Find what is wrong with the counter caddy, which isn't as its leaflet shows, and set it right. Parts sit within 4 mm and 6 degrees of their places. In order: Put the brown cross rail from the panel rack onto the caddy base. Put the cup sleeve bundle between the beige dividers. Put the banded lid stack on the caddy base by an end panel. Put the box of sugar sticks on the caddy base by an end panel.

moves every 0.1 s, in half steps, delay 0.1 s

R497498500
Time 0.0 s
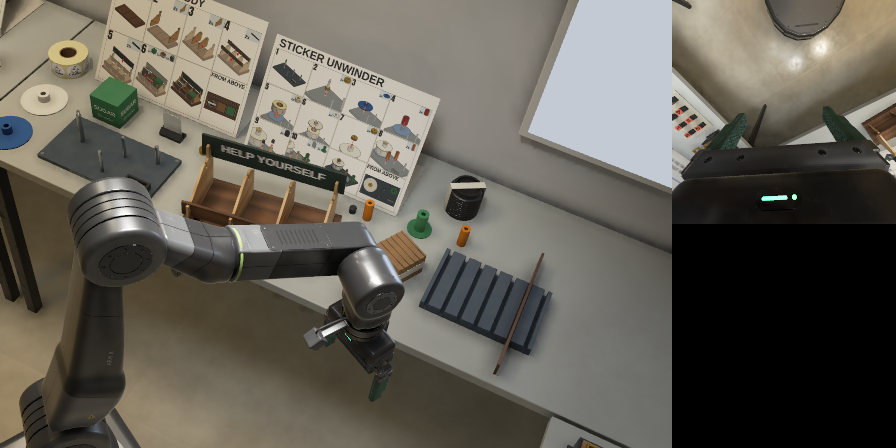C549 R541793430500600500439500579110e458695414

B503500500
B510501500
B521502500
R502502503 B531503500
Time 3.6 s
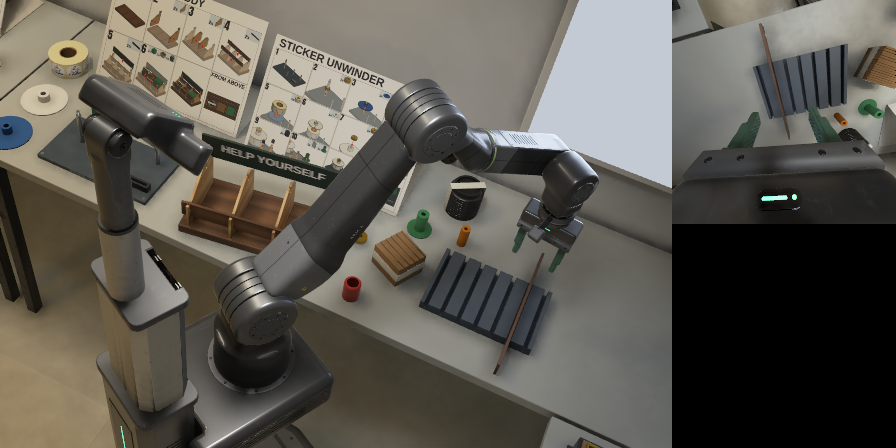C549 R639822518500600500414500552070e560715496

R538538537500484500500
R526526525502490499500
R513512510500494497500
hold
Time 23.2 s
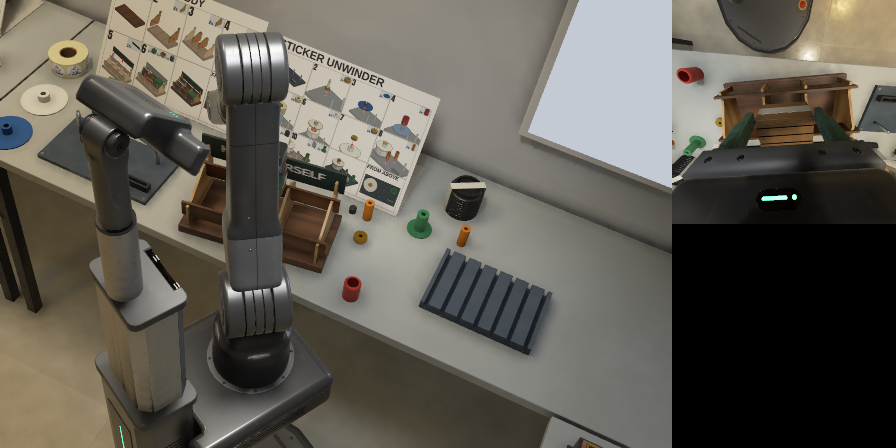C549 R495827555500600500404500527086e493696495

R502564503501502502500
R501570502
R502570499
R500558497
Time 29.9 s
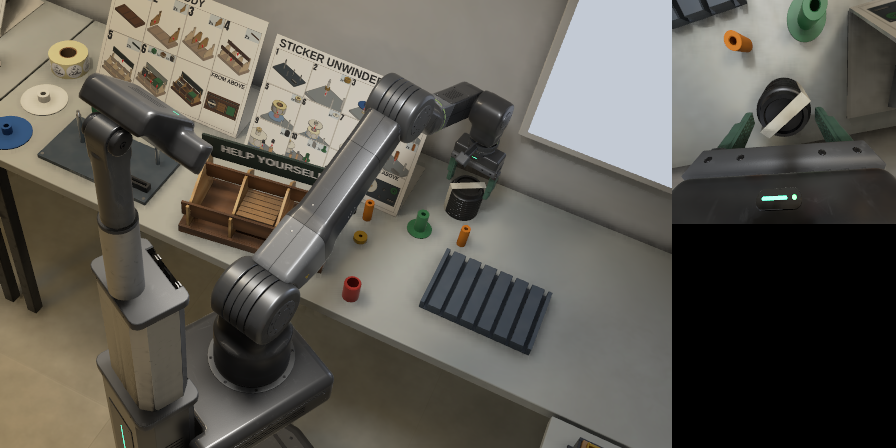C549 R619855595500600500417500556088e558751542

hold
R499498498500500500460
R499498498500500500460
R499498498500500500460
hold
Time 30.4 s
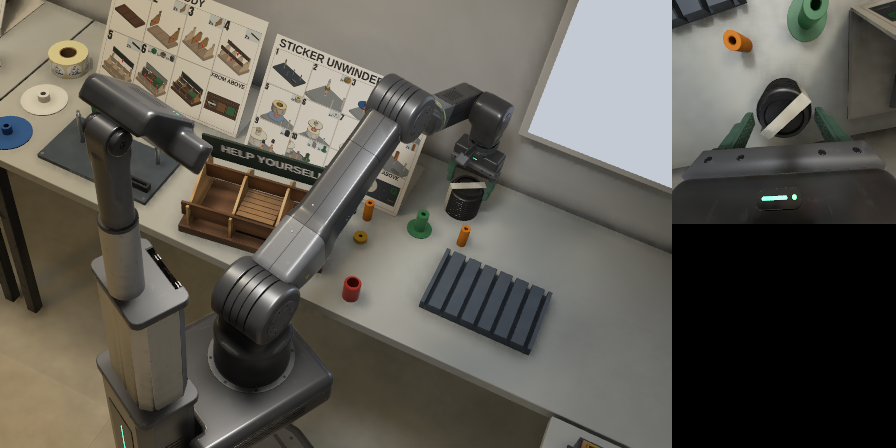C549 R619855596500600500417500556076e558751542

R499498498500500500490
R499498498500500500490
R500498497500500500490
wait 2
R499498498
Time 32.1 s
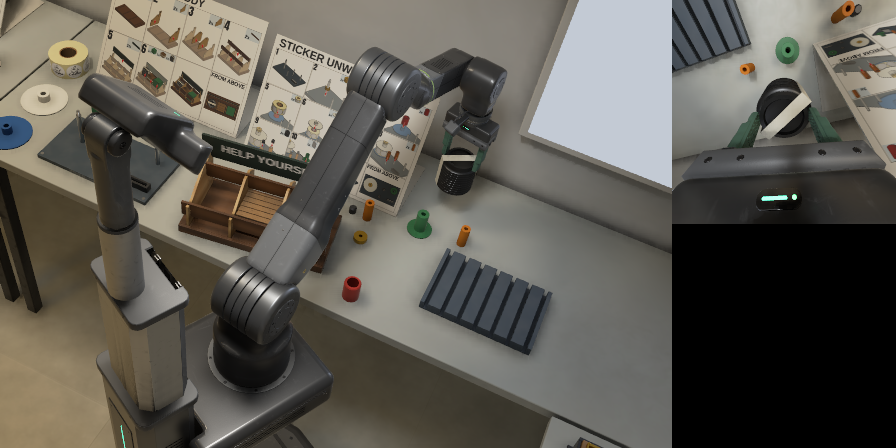C549 R607827590501600500420500561070e547730533

R411444465501516502500
R409450463498518501500
R407454463498518501500
R404456462500518500500
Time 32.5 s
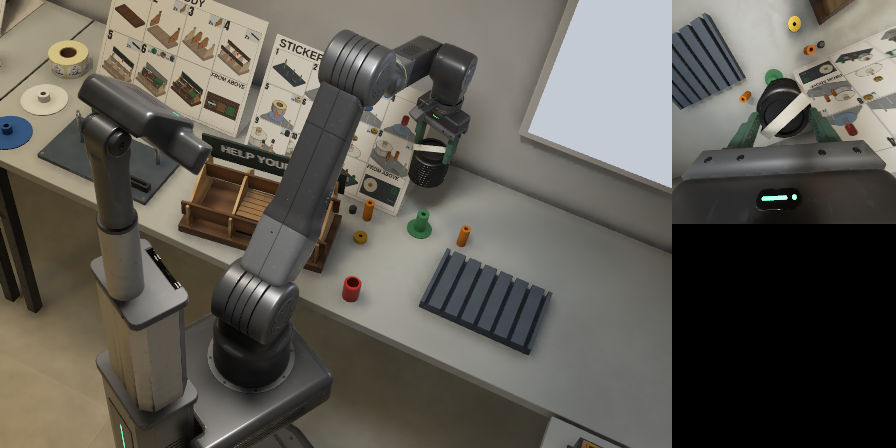C549 R587815583501600500429500570070e534715523

R404456462500518500500
R405456464498518501500
R408458464498518501500
R411460465500516503500
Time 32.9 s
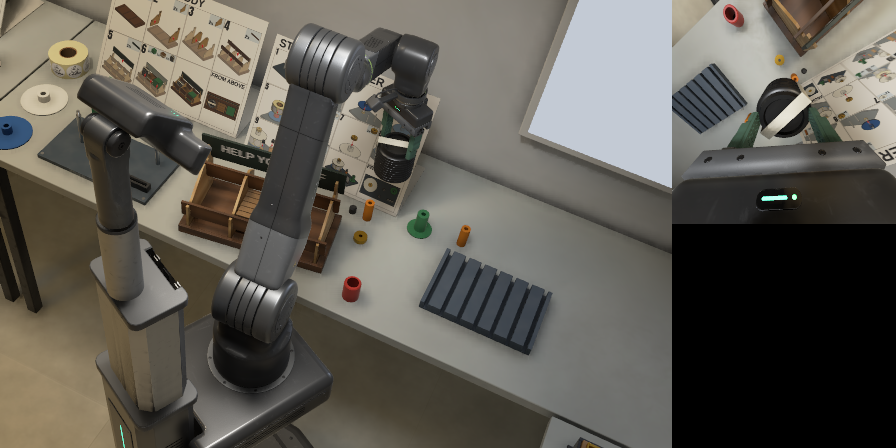C549 R566806575501600500440500580070e520703510

R428466471501512502500
R452476479500510500500
R474488489
hold
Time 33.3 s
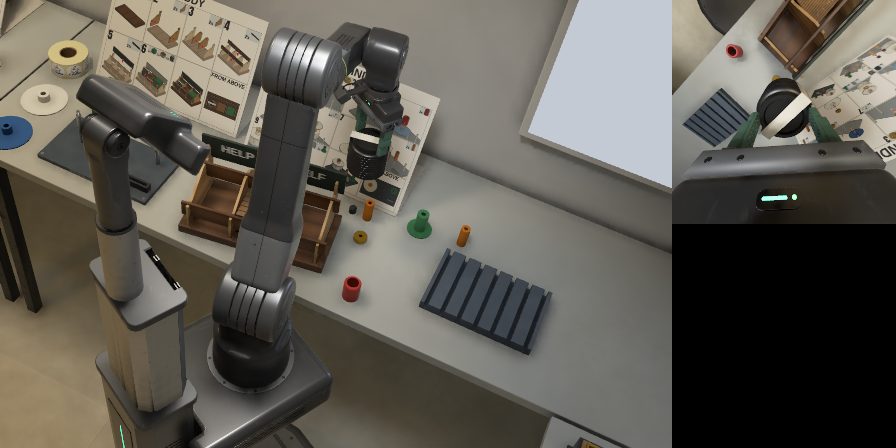C549 R552800570501600500447500585070e511698499

hold
hold
R500498497
hold
B498502500
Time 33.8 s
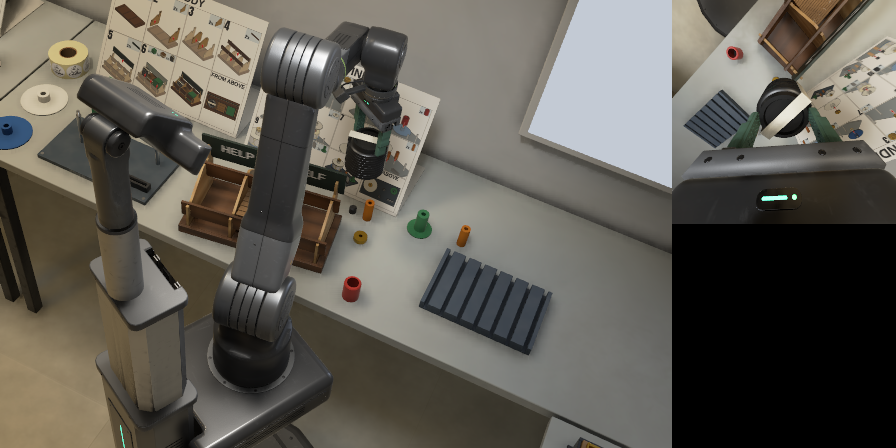C549 R552799570501600500447500585070e511697499

B492507500
B483514500
B474521500
B467527500
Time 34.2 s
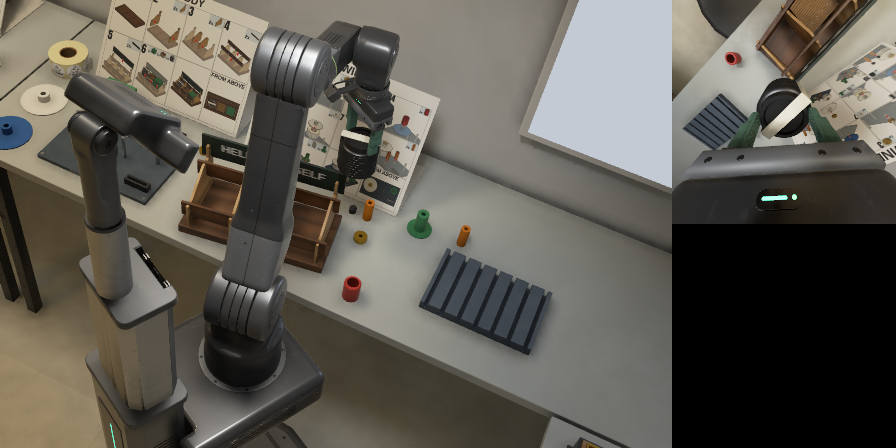C549 R546800570500600500447500585070e506697499

B460532500
B455537500
B452540500
B451541500
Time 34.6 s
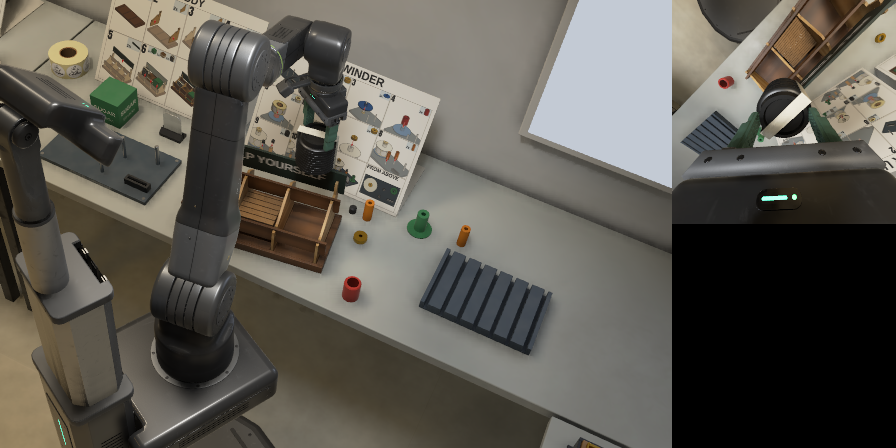C549 R522799571500600500447500585070e484697499

B451541500
B452539500
B455537500
B460533500
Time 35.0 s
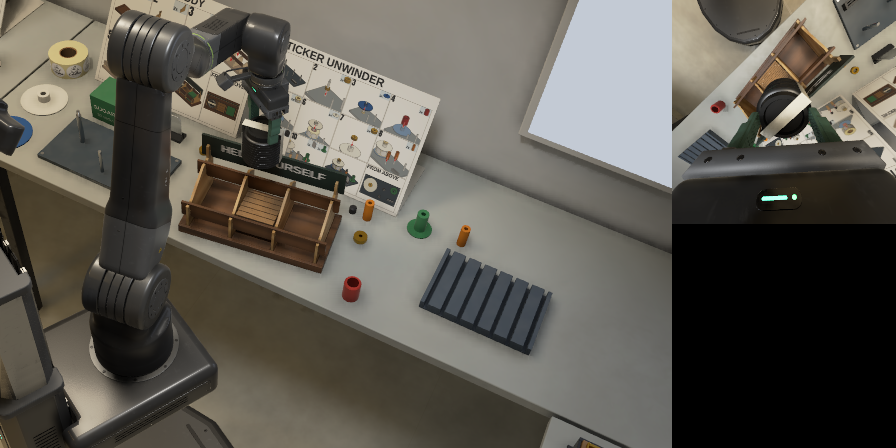C549 R494799572501600500447500585070e456697500

B466528500
B473522500
B481516500
B490508500
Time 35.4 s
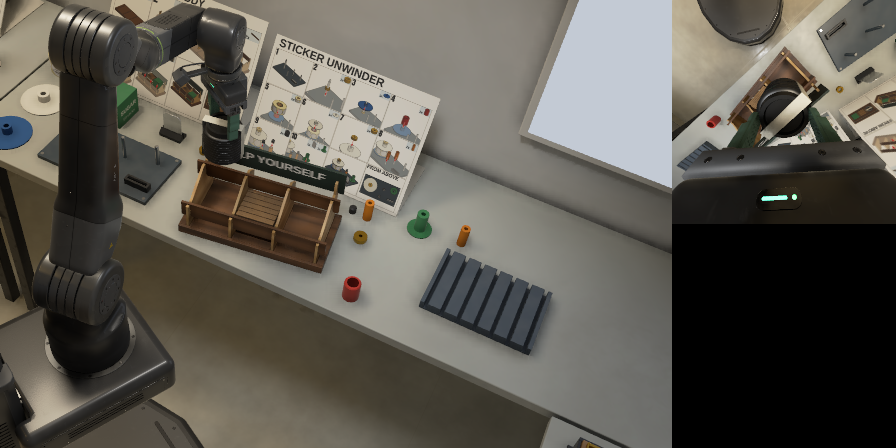C549 R475799572501600500447500585070e436697501

hold
hold
hold
hold
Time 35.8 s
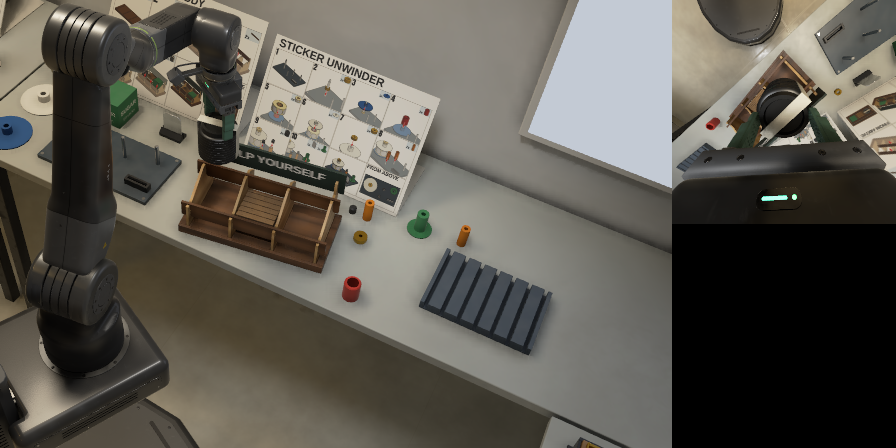C549 R474799572500600500447500585070e433697501

hold
hold
hold
R502522496
R504548495
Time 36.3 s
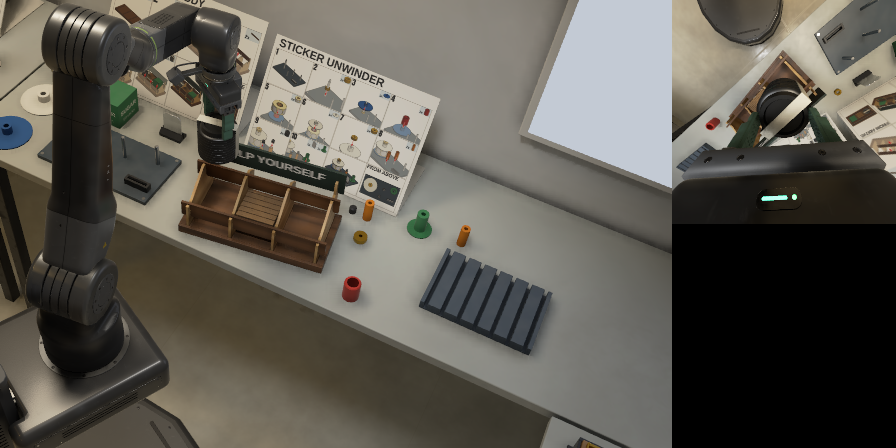C549 R474799572501600500447500585070e433697501

R505568496498500501500
R505574496
R503564498
R502544496
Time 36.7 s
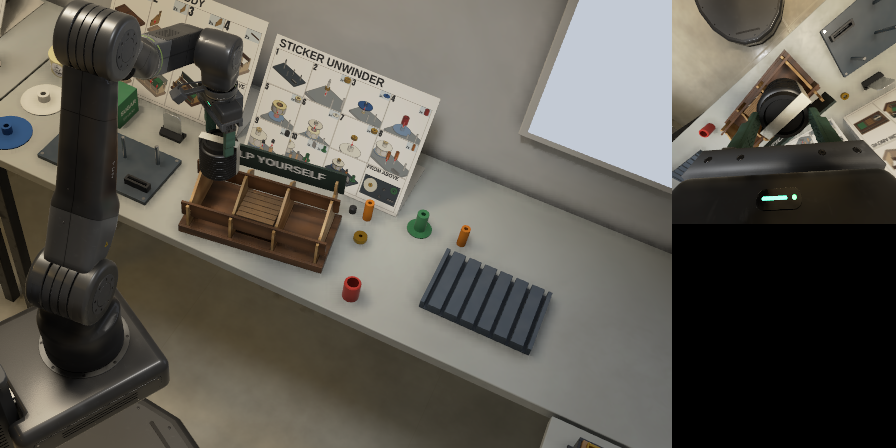C549 R475813572500600499447501585070e436700508

R500522497
hold
hold
hold
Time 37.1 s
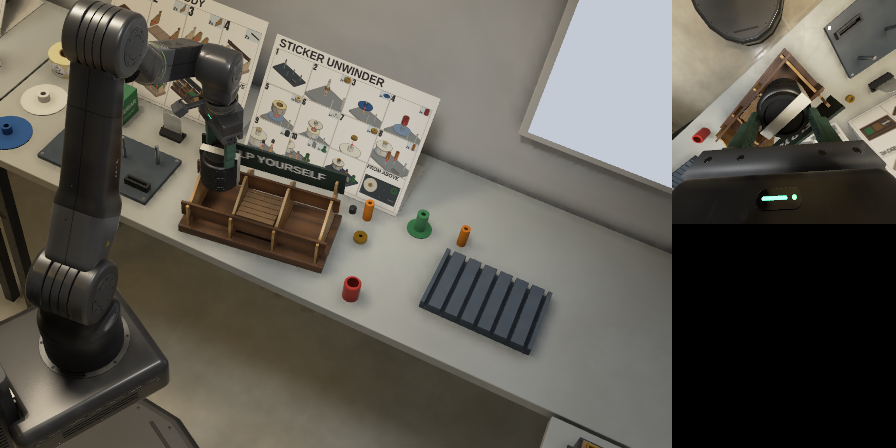C549 R475820572500600499447501585070e437702512

hold
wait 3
R496508495501500502500
R494518495
R496530498
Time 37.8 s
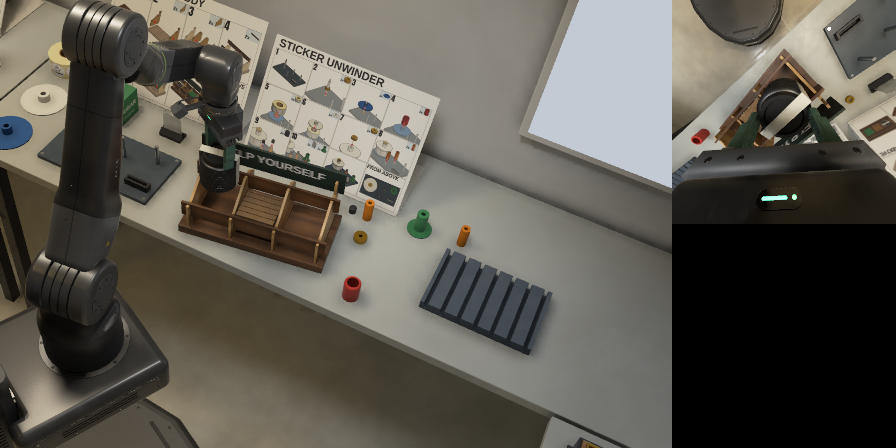C549 R475820572500600500447500585070e437702512

R498542501
R501556502
R500564500
R499566498
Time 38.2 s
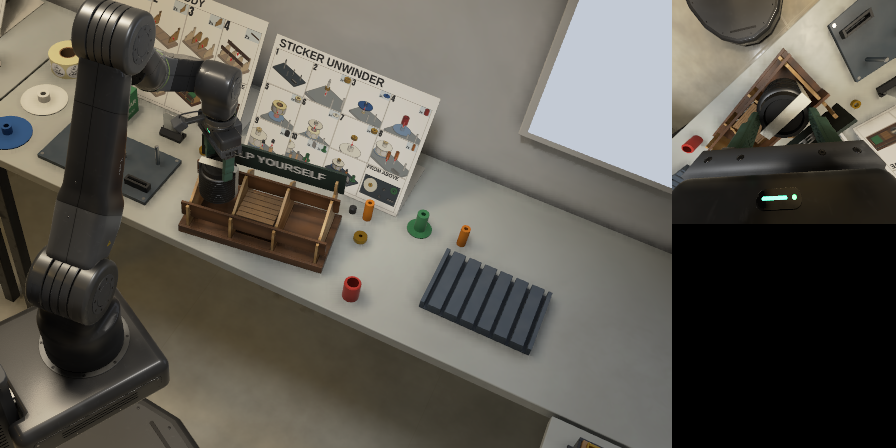C549 R474832572499600500447500585070e439705518

R499564498
R500554497
R500542497
R500530497
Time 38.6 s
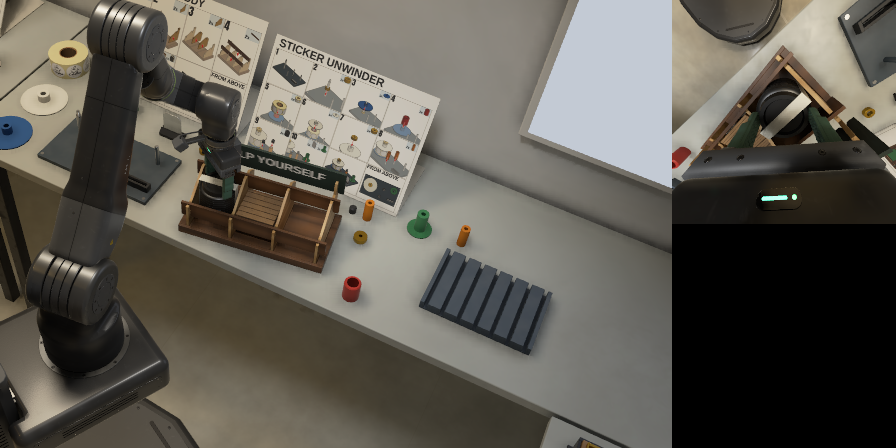C549 R474845572499600500447500585070e442712527

R500522497
R499510498
hold
hold
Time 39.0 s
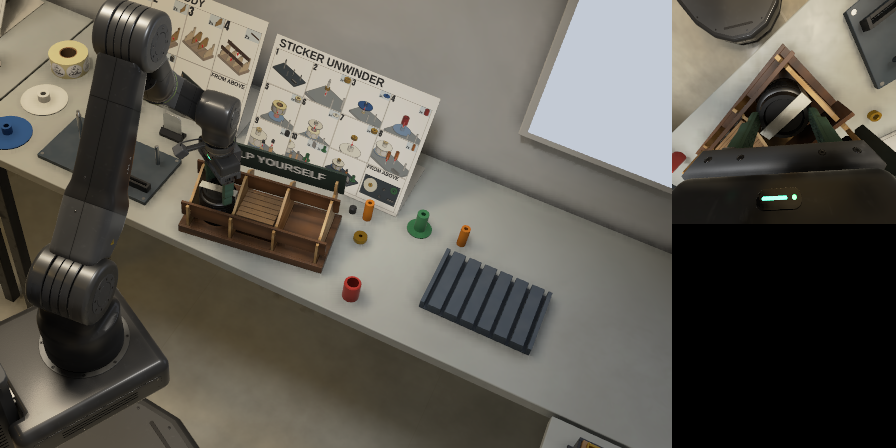C549 R474849572500600500447500585070e443714530

R500500497501500502510
R500500497501500502507
hold
hold
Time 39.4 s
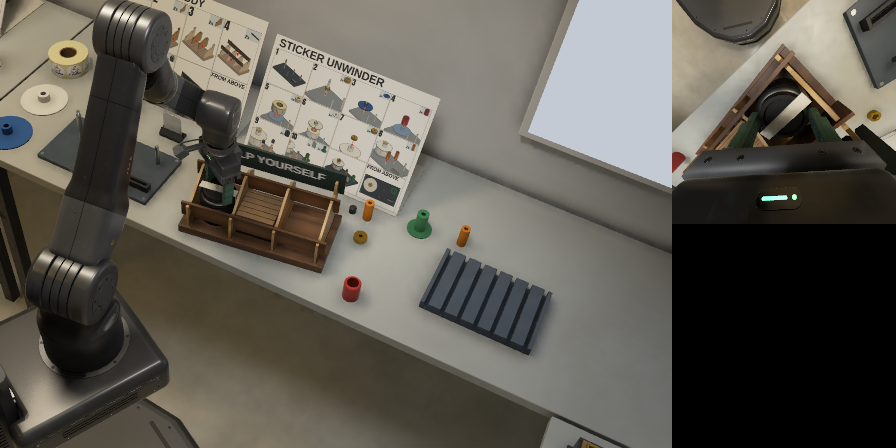C549 R474849572499600500447499585075e443714530

R499500498
hold
hold
hold
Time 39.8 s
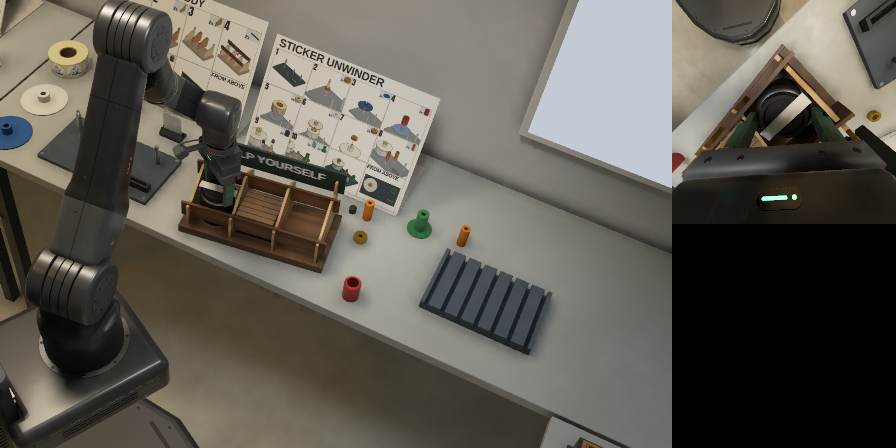C549 R474849572499600500447499585077e443714530

hold
hold
R500474497500500497500
R498448497
R486442495
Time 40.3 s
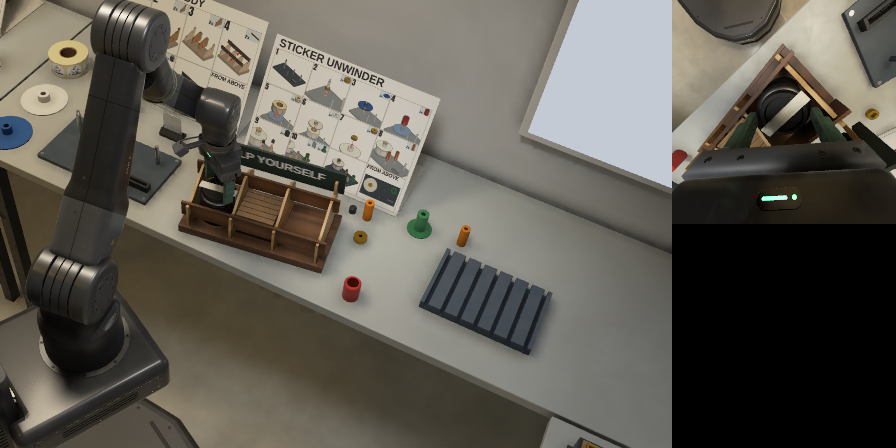C549 R474846572500600500447500585077e443713529

R472450496
R453464511500494500500
R436478528500490500500
R429492549500486500500
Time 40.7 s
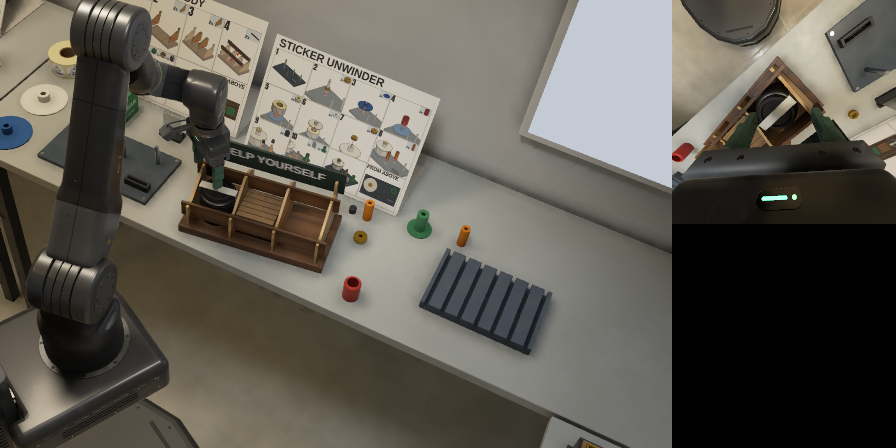C549 R467836574500600500444500583077e437707522

R427498563500484500503
R427504570498484501500
R430506570500484500510
R430506570500484500500
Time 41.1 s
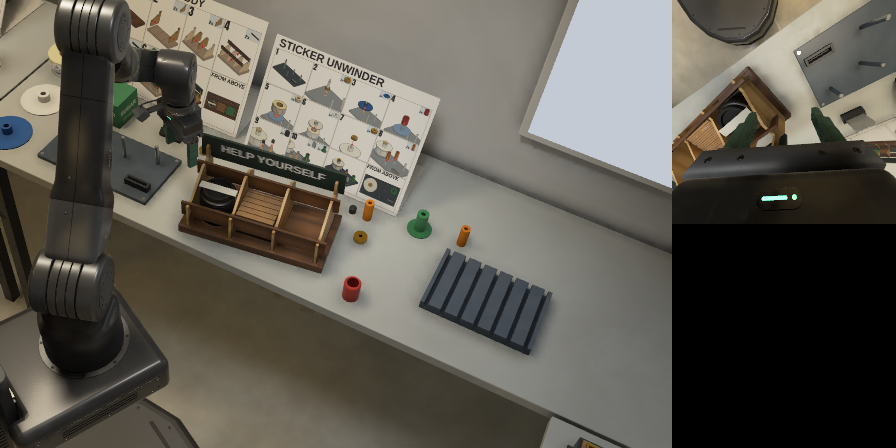C549 R451836588501600499435501576078e429710528

R430506570501484502507
R430508570501484502500
R430508570501484502506
R430506570501484502500
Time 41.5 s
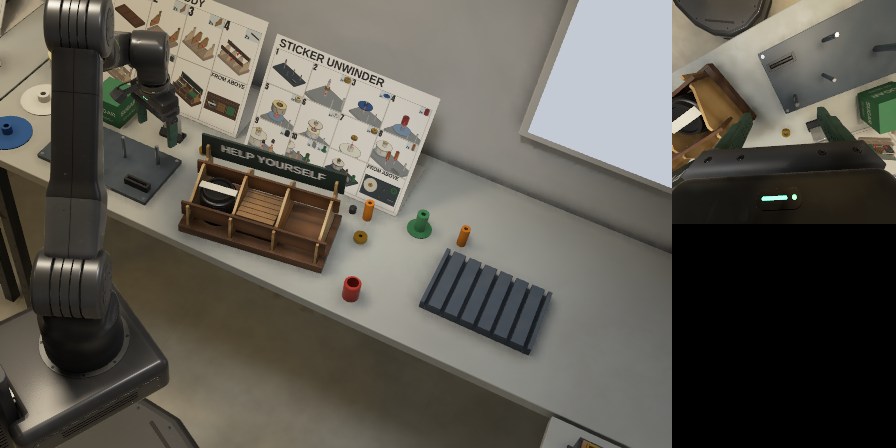C549 R435838604501600499426501567100e421716536

R432506569501484502506
R430506570502484499500
R430506570502484499500
R430506570501484502500
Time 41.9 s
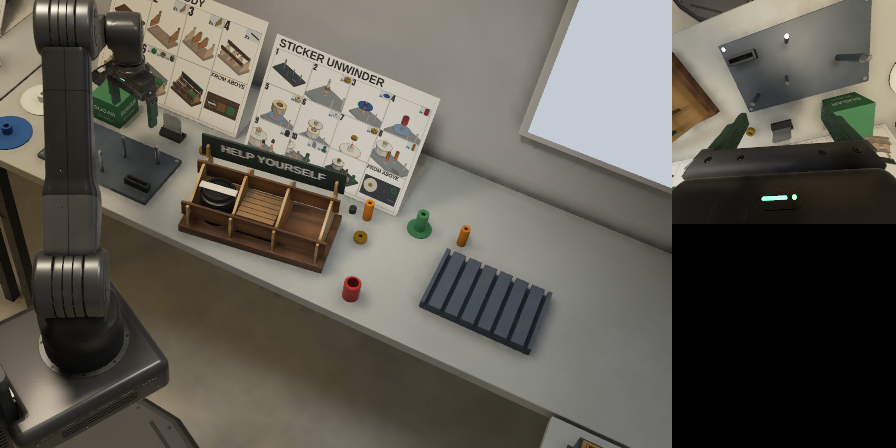C549 R419840621501600500418501558106e413725545

R432506569501484502500
R432506569501484502500
R437504565501486502500
R450504550501488502500
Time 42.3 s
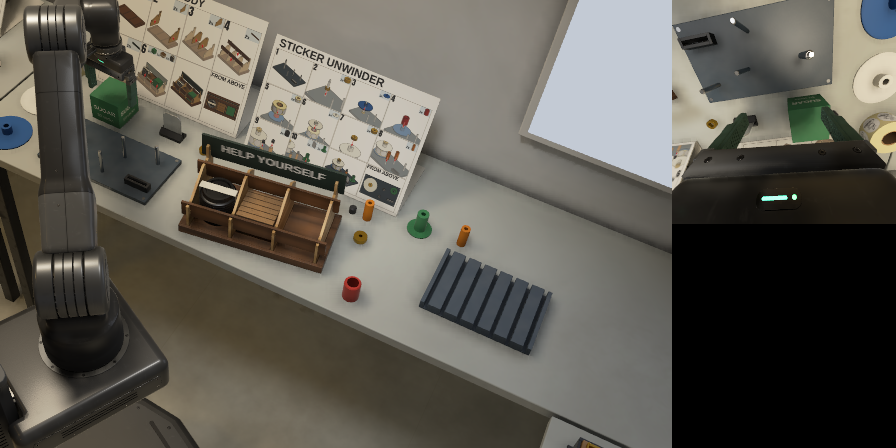C549 R404842636500600500412501547106e405737554

R465502534502492499500
R482500516502496499500
hold
hold
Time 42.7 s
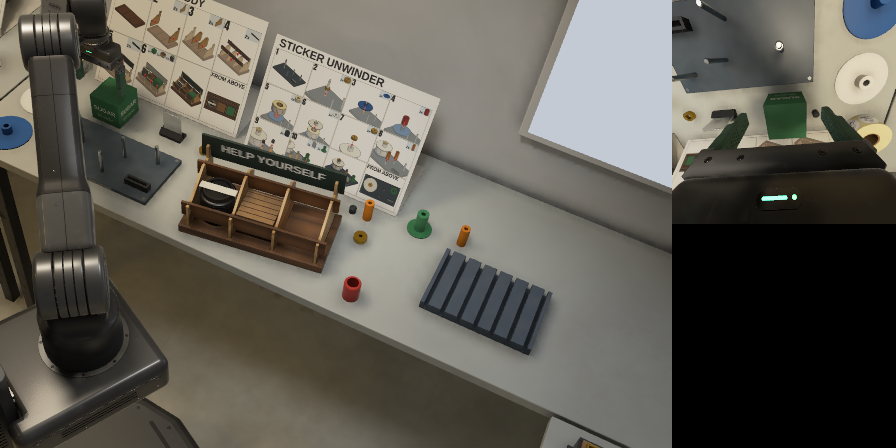C549 R398842643501600500410501543106e400745559

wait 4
R502498499
hold
hold
hold
R500498497
hold
hold
R500516497500500500497
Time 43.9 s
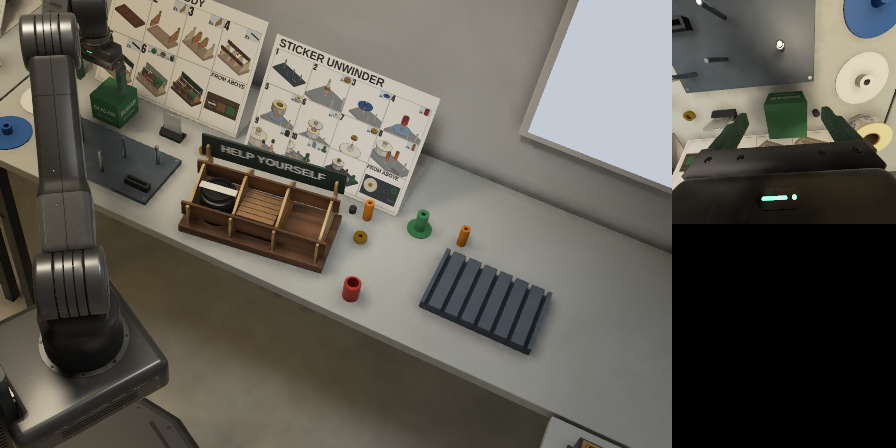C549 R398842643501600500410501543106e401745559

R500536500500500503493
R501550502
R501550502500500500491
R498542501
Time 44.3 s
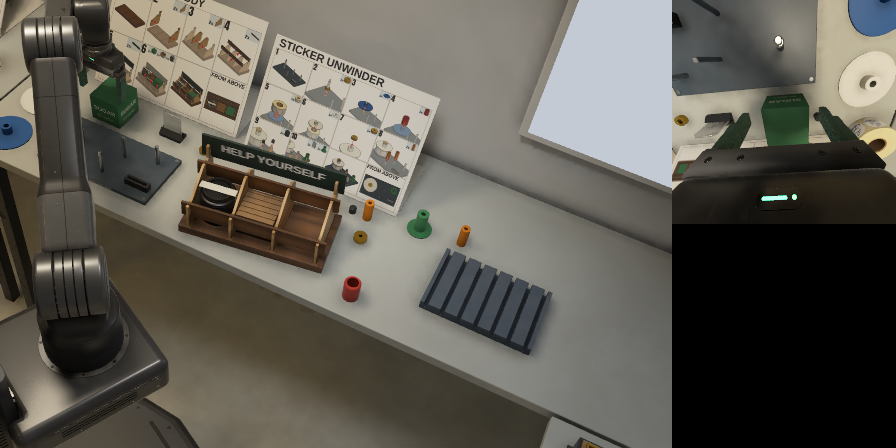C549 R398849644500600500410500543099e401749561

R497530500
R499516498501502502500
R500504497
R502498496500500500500
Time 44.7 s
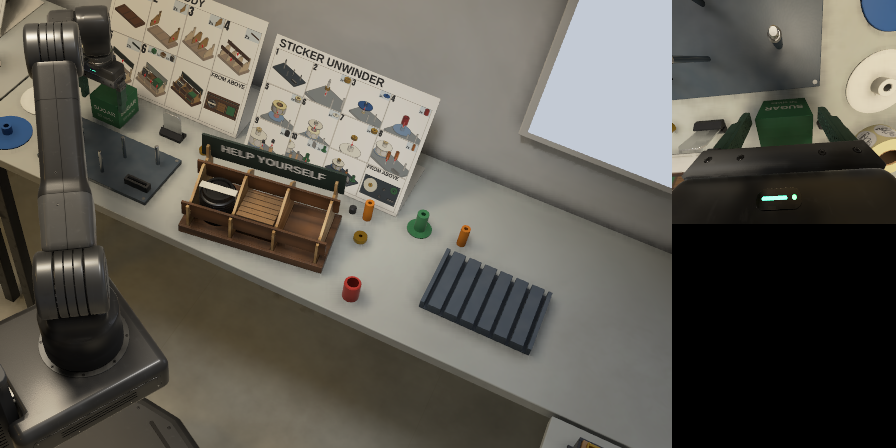C549 R398857644500600500410500543096e400753563

hold
R499498498500500500460
R499498498500500500460
R500498497500500500460
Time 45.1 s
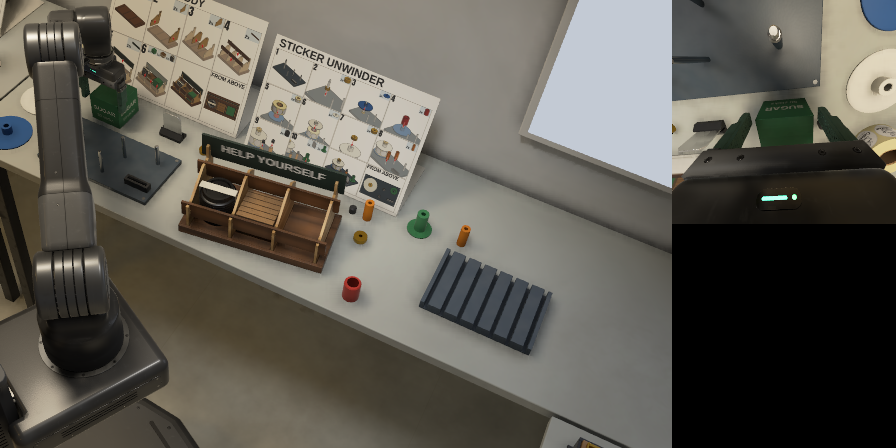C549 R398857644499600500410500543096e400753563

hold
hold
R502498499500500500460
R502498499500500500490
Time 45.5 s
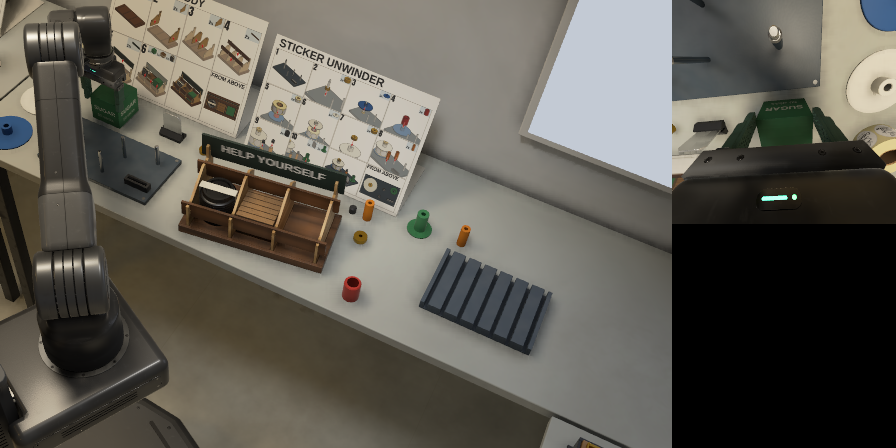C549 R398857644499600500410500543080e400753563

R500498497500500500490
R499498498500500500490
hold
hold
R500498497
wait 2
R500472497502500499500
R504442495
R512416486
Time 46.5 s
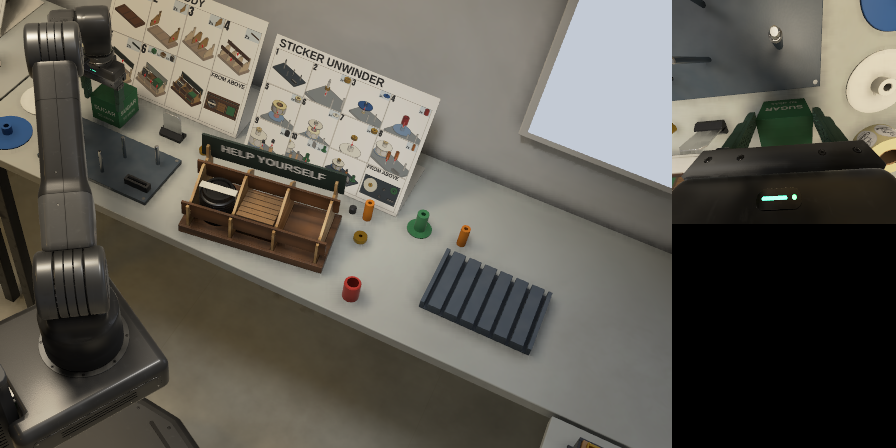C549 R398855644500600500410500543080e400752562

R524406475
R535406463500498500500
R544414452500496500500
R552426443
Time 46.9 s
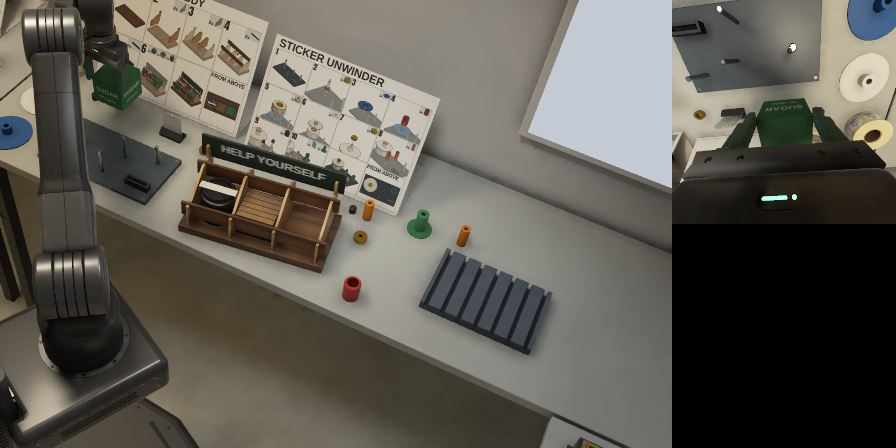C549 R402839640500600500410500543080e404738555

R559434438499496498500
R563440435499496498500
R566446435500496500500
R567450432500496500500
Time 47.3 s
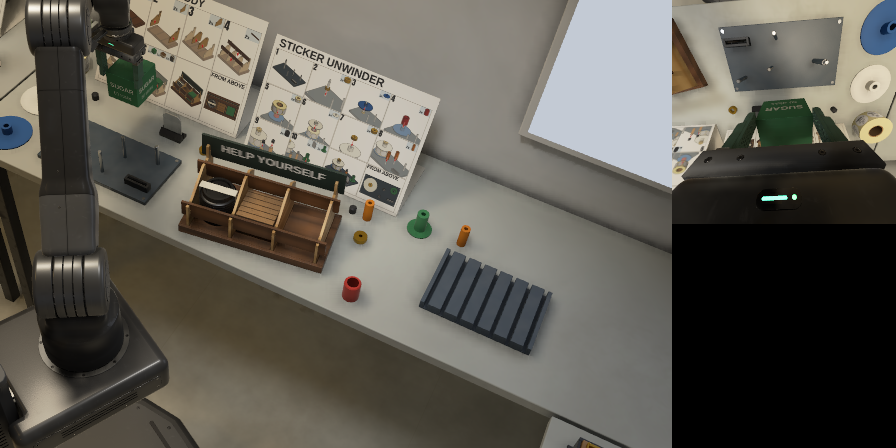C549 R416822626500600500408500540080e411722543

R568454431502496499500
R571458431502496499500
R571462429499496498500
R571466429499496498500
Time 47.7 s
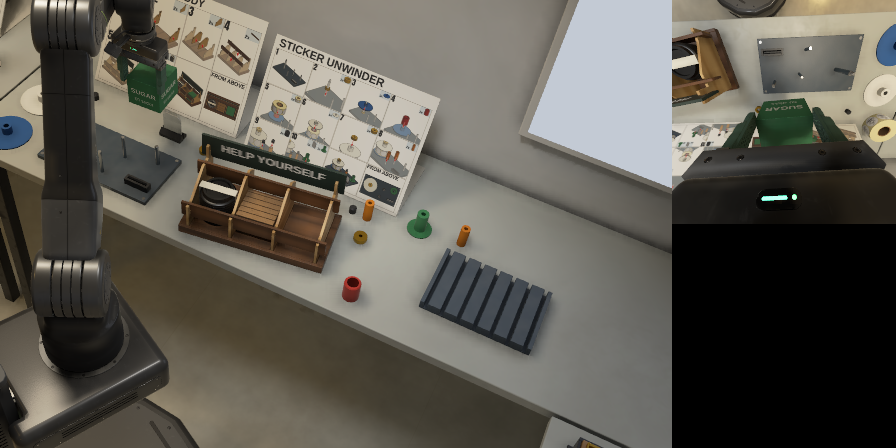C549 R431812611500600501407499537080e419711529

R574470429
R577474429500496500500
R577478429
R578482431500496500500
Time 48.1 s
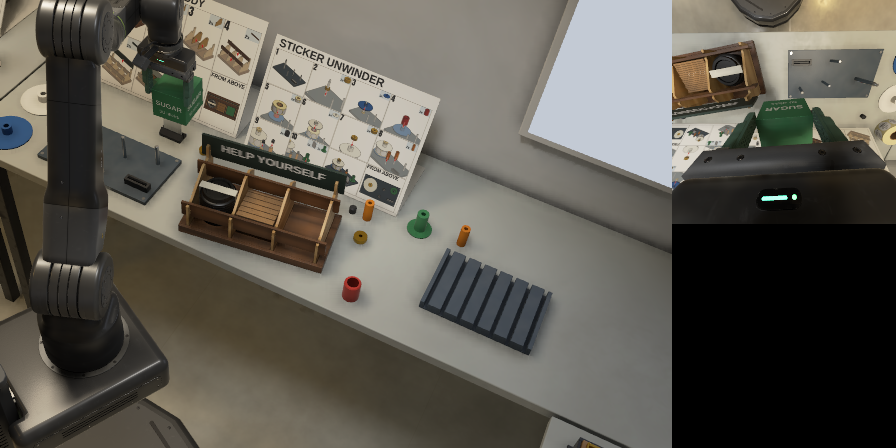C549 R447806596500600500406500534080e425703517

R578484431
R581488431499498498500
R582494433500496497500
R583498434
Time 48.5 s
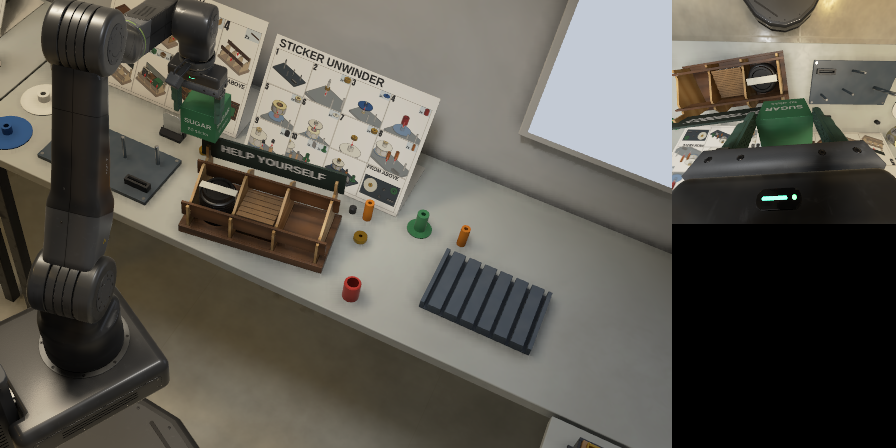C549 R462803583499600500405499533080e431700507

R585500436500498500500
R587504439500498500500
R589508442
R589512445500498497500
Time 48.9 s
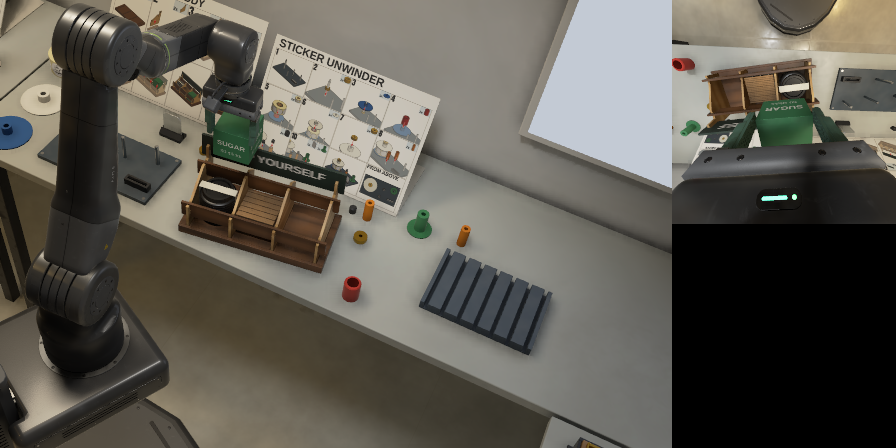C549 R484804567499600500405499530080e437698502

R589516448500496497500
R588522451
R588528454500498500500
R581538459
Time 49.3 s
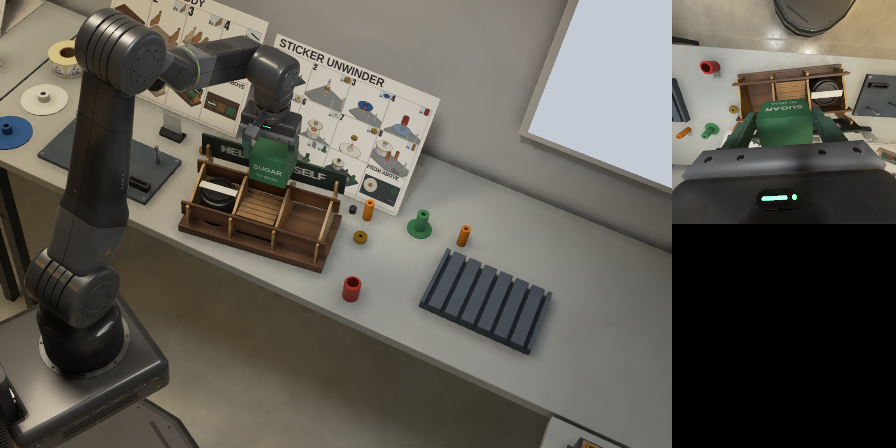C549 R503808556500600500404500528080e446700502

R571548464
R548548477
R522542489
R505522496
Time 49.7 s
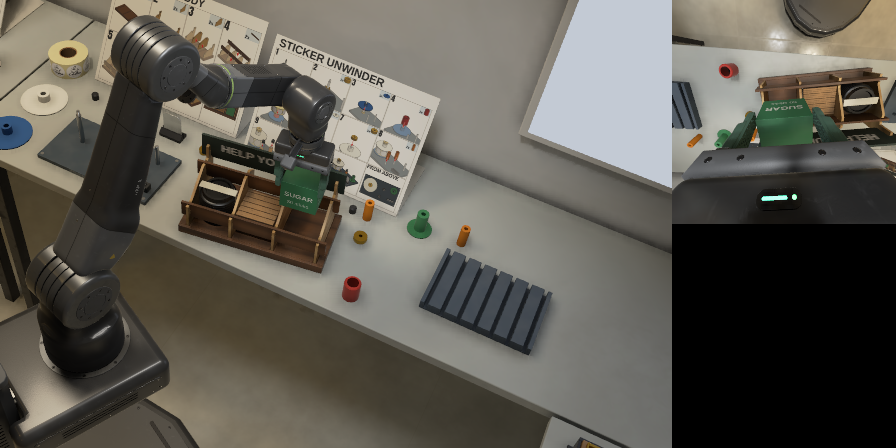C549 R519818548499600500404499528080e457705506

hold
hold
R499498498
hold
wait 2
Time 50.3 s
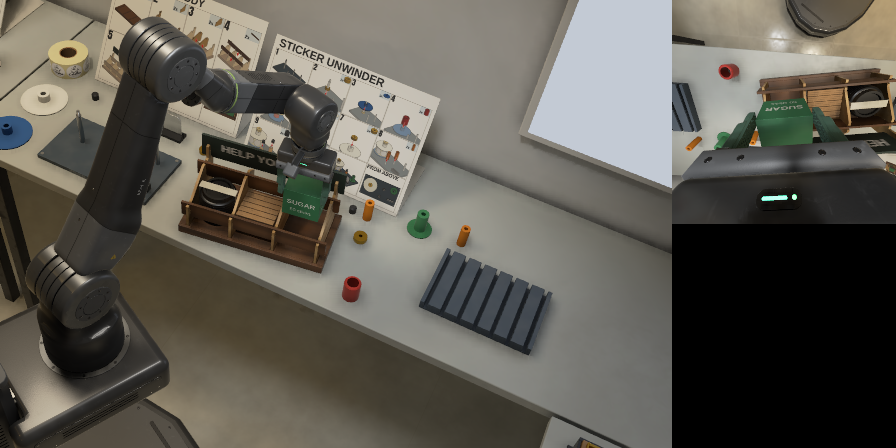C549 R520821548500600500404500528080e458706507

hold
hold
hold
R497498500
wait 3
R498518504502498499500
R498540507500498500500
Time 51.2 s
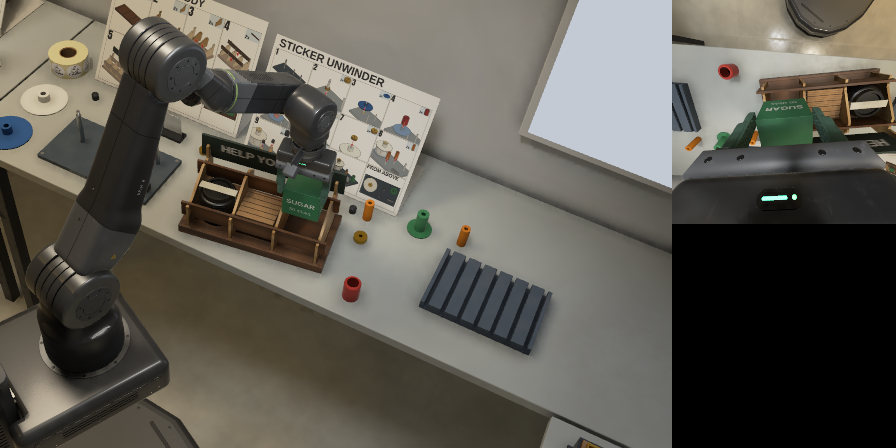C549 R519821548500600500404500528080e458706507

R499558506
R500564503
R499570498
R499570498
